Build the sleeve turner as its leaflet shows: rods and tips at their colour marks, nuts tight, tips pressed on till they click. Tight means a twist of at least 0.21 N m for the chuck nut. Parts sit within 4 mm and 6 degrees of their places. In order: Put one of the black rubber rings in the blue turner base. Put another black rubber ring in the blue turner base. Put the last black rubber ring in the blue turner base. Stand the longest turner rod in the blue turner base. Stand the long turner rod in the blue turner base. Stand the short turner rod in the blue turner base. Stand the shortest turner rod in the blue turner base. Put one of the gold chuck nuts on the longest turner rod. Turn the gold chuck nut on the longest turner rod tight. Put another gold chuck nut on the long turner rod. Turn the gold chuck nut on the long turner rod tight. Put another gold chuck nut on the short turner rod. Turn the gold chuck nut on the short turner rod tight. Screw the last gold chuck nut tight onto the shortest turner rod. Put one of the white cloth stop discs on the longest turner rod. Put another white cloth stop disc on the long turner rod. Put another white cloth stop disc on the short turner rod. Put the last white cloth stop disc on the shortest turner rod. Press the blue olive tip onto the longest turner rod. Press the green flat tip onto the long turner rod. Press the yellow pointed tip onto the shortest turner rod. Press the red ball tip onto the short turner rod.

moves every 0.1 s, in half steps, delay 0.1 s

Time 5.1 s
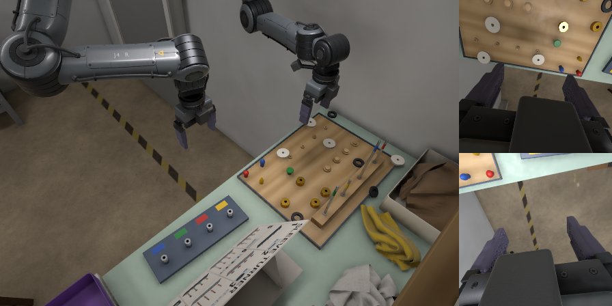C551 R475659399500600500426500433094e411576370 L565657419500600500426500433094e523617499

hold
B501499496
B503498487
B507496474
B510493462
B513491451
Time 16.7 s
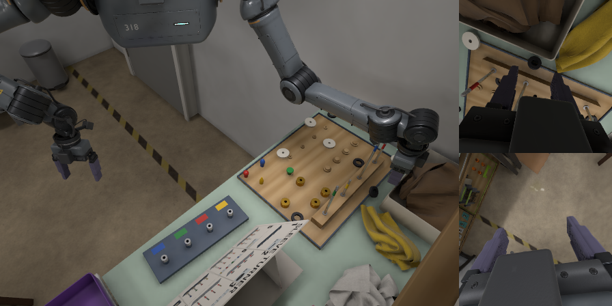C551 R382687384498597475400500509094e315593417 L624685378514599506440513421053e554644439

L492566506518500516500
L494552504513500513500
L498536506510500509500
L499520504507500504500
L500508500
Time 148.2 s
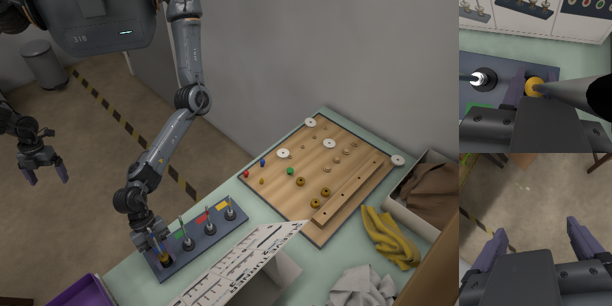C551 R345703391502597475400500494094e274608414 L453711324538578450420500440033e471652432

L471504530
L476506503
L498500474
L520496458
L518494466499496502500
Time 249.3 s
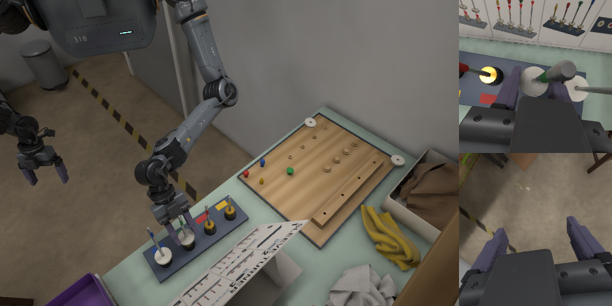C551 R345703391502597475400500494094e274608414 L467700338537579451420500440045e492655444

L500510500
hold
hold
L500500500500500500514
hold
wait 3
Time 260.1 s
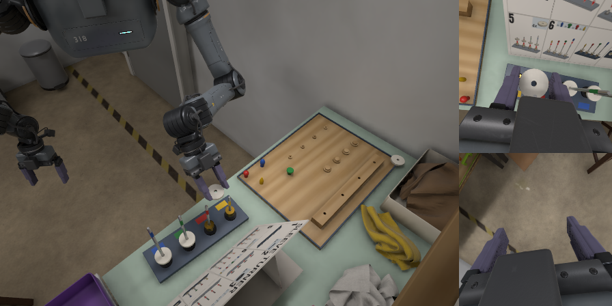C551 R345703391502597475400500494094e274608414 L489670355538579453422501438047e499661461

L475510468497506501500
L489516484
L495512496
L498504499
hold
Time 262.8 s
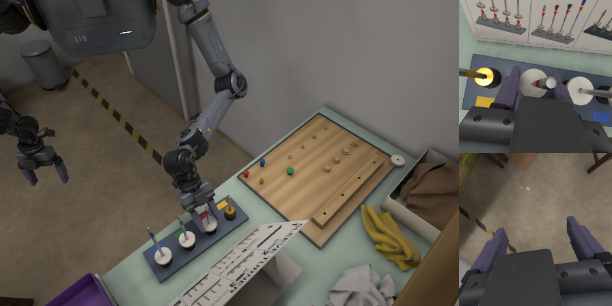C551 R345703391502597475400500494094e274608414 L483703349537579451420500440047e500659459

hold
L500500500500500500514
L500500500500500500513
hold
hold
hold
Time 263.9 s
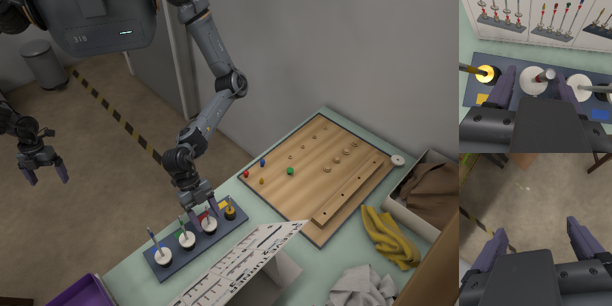C551 R345703391502597475400500494094e274608414 L482702351537579450420500440060e501659460

L477454549502498501500
L491458565502494501500
L512466580500490500500
L529476592501488498500
L544480597501484498500
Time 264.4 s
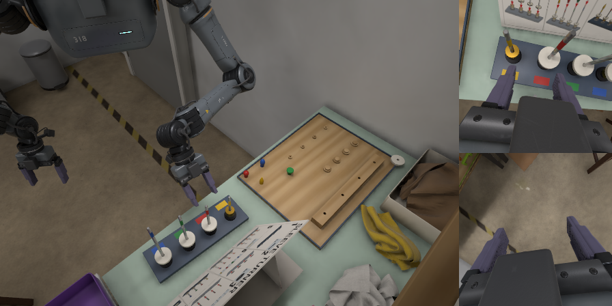C551 R345703391502597475400500494094e274608414 L480691368539579452423500437060e508658468

L552482597500482500500
L563486590500482500500e541476579
L580490577500480500500e530478582
L594496560500480500500
L603500547501482498500
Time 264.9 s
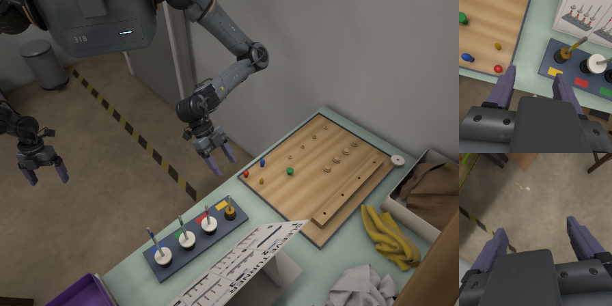C551 R346703391502597475400500494094e274608414 L498687392546579459434500425060e521651488

L606504537501482498500
L606506529500482500500
L609506521500482500500
L613506516501482498500
L613504514501484498500
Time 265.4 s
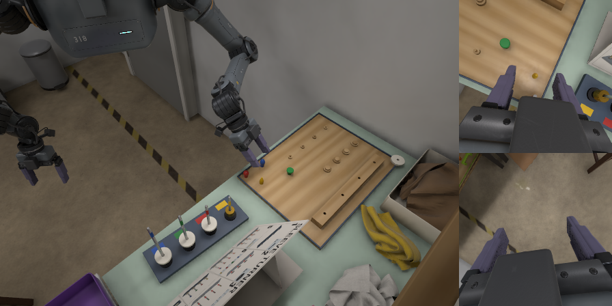C551 R345703391502597475400500494094e274608414 L528688400552579468448500415060e513655506

L613504516501484498500
L610506517501484498500
L608504517498484499500
L608504517498484499500
L609506515500484500500
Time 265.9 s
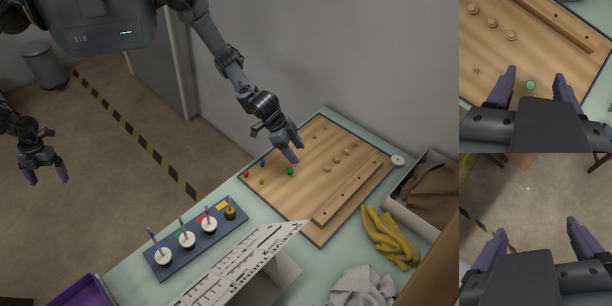C551 R346703391502597475400500494094e274608414 L558689405556579476461500408060e499665502

L609504513501484498500
L609504513501484498500
L609506513500484500504
L608506510500484500500
L600504510498484499500
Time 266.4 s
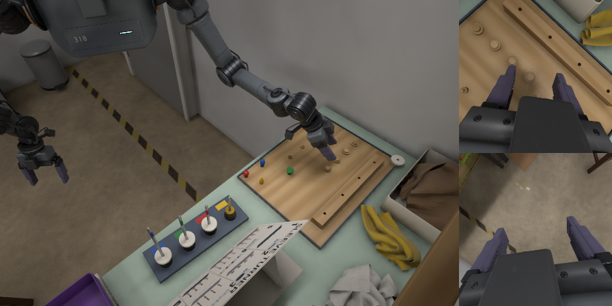C551 R346703391502597475400500494094e274608414 L589691410559579486476501403060e501665489

L587502512498488499497
L565504509500492500500
L541502503500494500500
L522500499501496498507
L507500498
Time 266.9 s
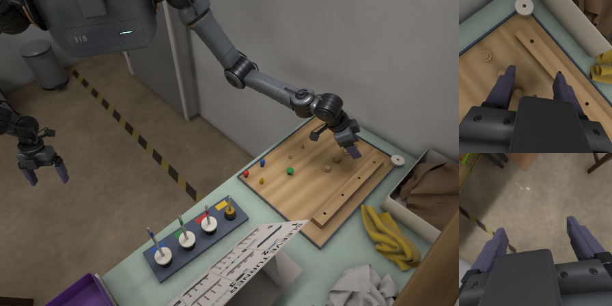C551 R346703391502597475400500494094e274608414 L607692412560579491485500401061e509660480

hold
hold
hold
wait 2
R500496500 L500496500e503494503
R500482500e500482500 L500482500e503480503
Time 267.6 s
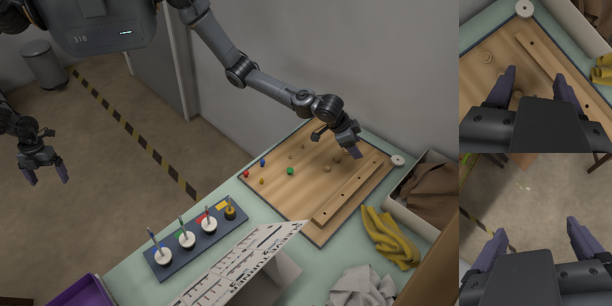C551 R346703391502597475400500494094e274608414 L608692412561579492486501401061e510659479

R500466500e500466500 L502466501e500466500
R500460500e500460500 L501460498e500460500
R500466500e500464500 L500466500e500462500
R500480500e500478500 L499480502e498476499
Le498492499
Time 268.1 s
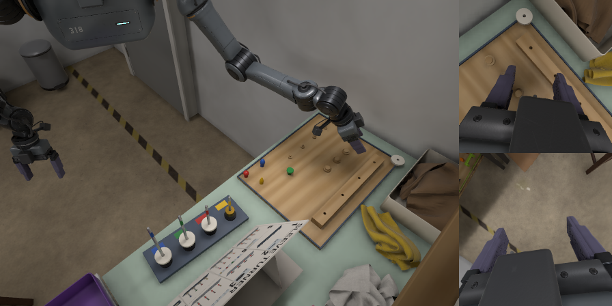C551 R345694391502597475400500494094e274600414 L608684412561579492486501401061e510651480

hold
R500498500
hold
hold
B502504501
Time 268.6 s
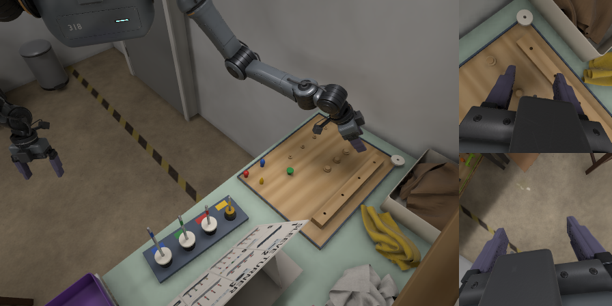C551 R346694391502597475400500494094e274599414 L608683412561579492486501401061e510650480

B507514504
B514528507
L511492497 B519540510
B522547511
B522547511
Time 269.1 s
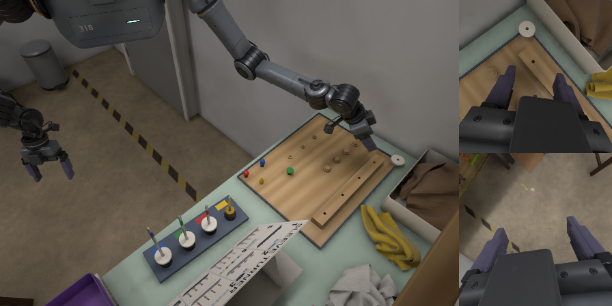C551 R359693388502597475400500492094e287599409 L620683413561579493488501401061e522650480

B520542510
B515531508
B508517504
hold
hold
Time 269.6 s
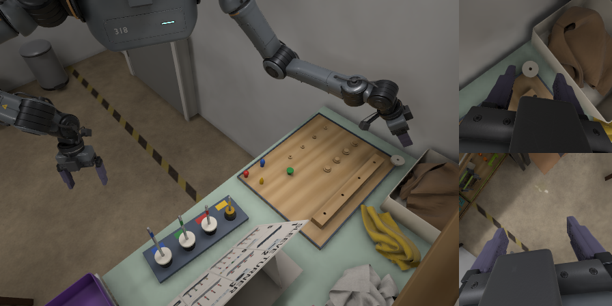C551 R385694382503597475401500488094e311599401 L645682416562579495491501400061e544649479

hold
hold
hold
hold
hold
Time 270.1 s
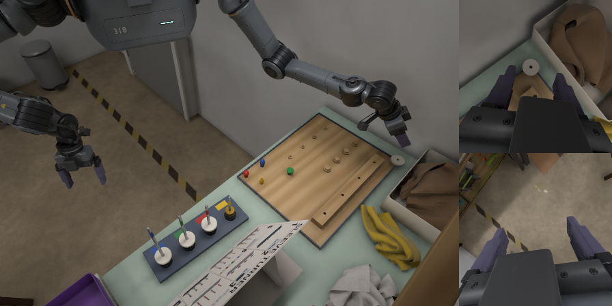C551 R384694382503597475401500489094e311599401 L644683416561579495491501400061e543650479

hold
hold
L500508500
L499520502
L501538503
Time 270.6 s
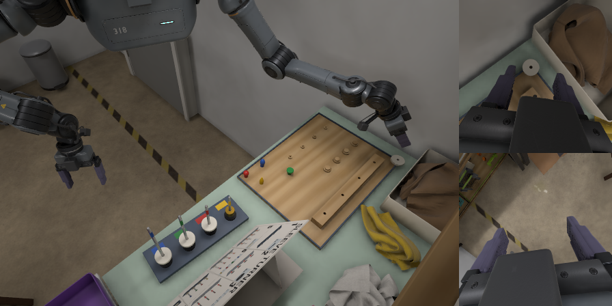C551 R383694382503597475401500488094e311599401 L644684416561579495491501400061e543650479

L503552503
L503556503
L501554504
L499542504
L499526502
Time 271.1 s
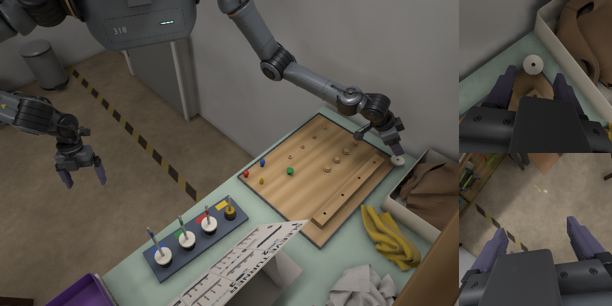C551 R383694382503597475401500489094e311599401 L645697417561579495491501400061e542651478

L500512500
hold
hold
L504508499
L511516497
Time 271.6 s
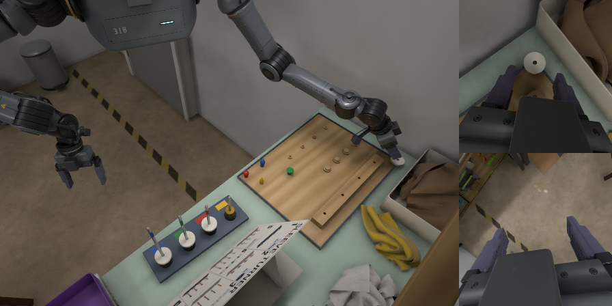C551 R383694382503597475401500489094e311599401 L645701418561579495491501400061e541651478

L524526497498500499500
L534538499
L537544497499500502500
L535544495
L525532496
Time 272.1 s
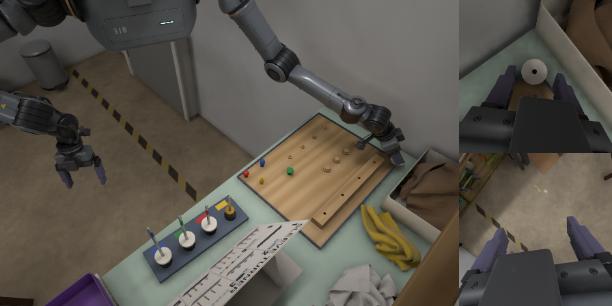C551 R383694382503597475401500488094e311599401 L652709417561579494491500400061e546646471

L515518499
L506510500
hold
hold
L500500500500500500460
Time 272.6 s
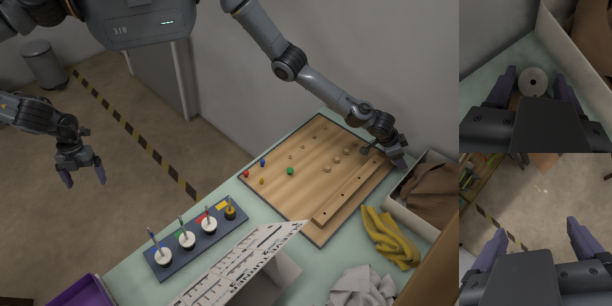C551 R383694382503597475401500489094e311599401 L656714416561579494491500400061e550642465

L500500500500500500460
L500500500500500500460
L500500500500500500460
L499500502500500500460
L499500502500500500490
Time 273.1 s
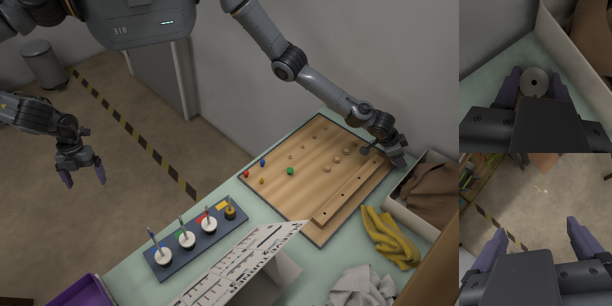C551 R383694382503597475401500489094e311599401 L656714416561579494491500400047e550642465

L500500500500500500490
L501500498500500500490
hold
hold
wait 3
L499490502
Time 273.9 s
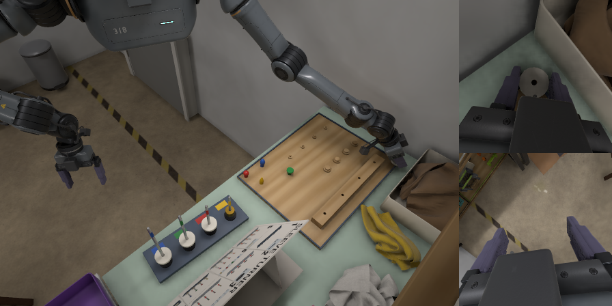C551 R383694382503597475401500488094e311599401 L656714416561579494491500400046e550642465

L497476501
L492460499
L480450496500502500500
L460456487500506500500
L438468477500510500500
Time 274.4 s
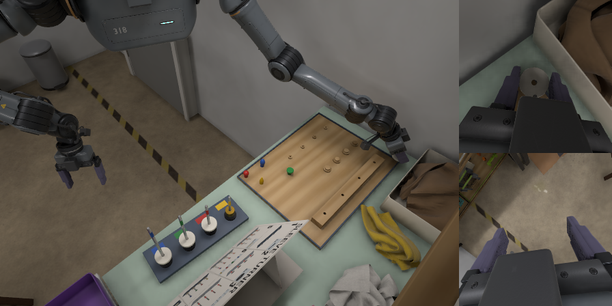C551 R383694382503597475401500489094e311599401 L654708416561579494491500400046e547645470

L418478469500514500500
L403480462500516500500
L397482460500516500500
L397484462500516500500e464522539
L397484462500516500500
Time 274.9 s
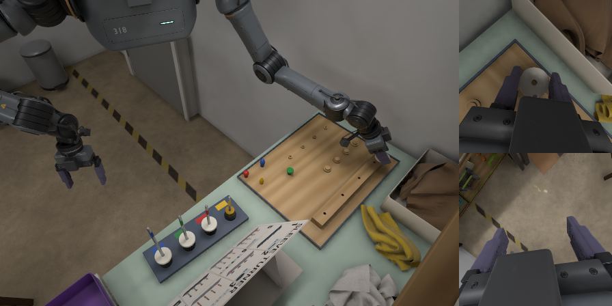C551 R383694382503597475401500489094e311599401 L633699409560579487479500402046e534655480

L397484462500516500500
L396486459500516500500
L396488457500516500500
L399486460500516500500
L399486462500516500500
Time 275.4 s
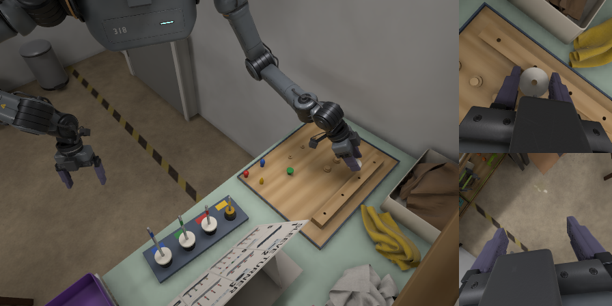C551 R383694382503597475401500489094e311599401 L602694397557579477463500407046e528658490

L397484462500516500500
L397484460500516500500
L397482460500518500500
L397482462500518500500
L396482464501516503500
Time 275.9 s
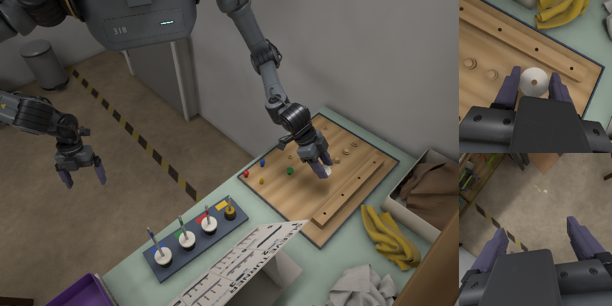C551 R383694382503597475401500489094e311599401 L576690388554578469451500413046e534655493

L397482462501516503500
L397482460500516500500
L399482460500516500500
L401480461500516500500
L397480460500516500500
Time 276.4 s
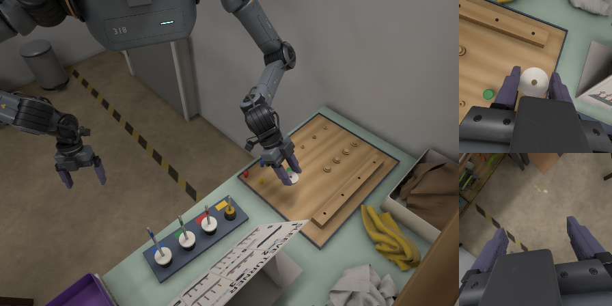C551 R383694382503597475401500489094e311599401 L544685378548579461437500423046e546648482

L397480460500516500500
L396480459499516502500
L397482462499518502500
L399486467500516500500
L411496471500514500500
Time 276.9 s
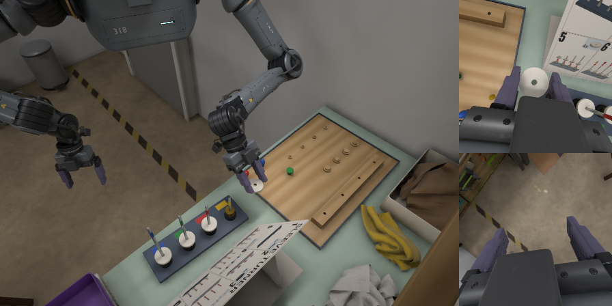C551 R383694382503597475401500489094e311599401 L518680368542579455427500432046e546644463

L428504474500510500500
L456514486499506502500
L481516494499504502500
L494512498
hold
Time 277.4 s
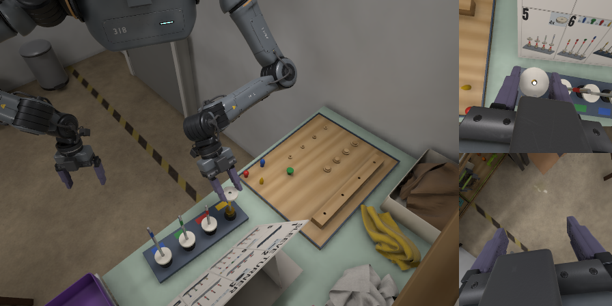C551 R383694382503597475401500488094e311599401 L499681362537579451420500440046e540645454

hold
hold
L500506500
L499512497
L499516497
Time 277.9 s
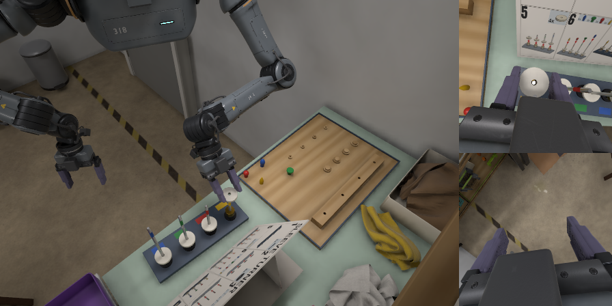C551 R383694382503597475401500488094e311599401 L499682362537579450420500440046e539645454

L500516500
hold
L500504500
hold
hold
L500510500
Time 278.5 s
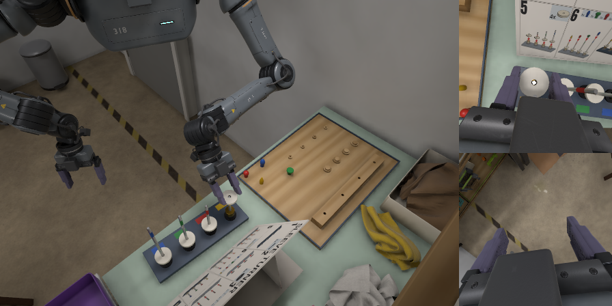C551 R383694382503597475401500489094e311599401 L499685362537579450420500440046e539646454

L500524500
L499546497
L499560497
L499560497
L501552496
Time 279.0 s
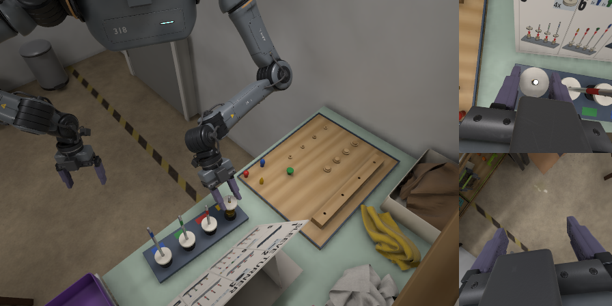C551 R383694383503597475401500489094e311599401 L499695362537579451420500440046e536648456

L501536496
L501524496500500500500
L501512496
hold
hold
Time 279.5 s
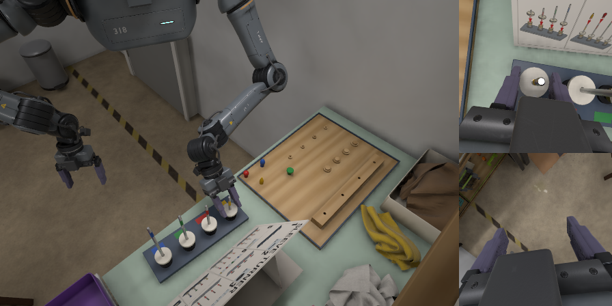C551 R383694383503597475401500488094e311599401 L499704362537579451420500440046e534650457

L501500498
hold
hold
hold
L500500500
hold
hold
hold
L500500500500500500515
L500500500500500500514
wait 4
